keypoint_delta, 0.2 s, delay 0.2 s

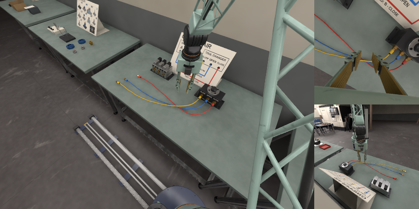R 168 606 551, 2 100 -1, 98 -2 -20, 44. Base. Camera 731, 0 82 58, 100 0 0

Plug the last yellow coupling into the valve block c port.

R386502539496500485498502521 B500500500
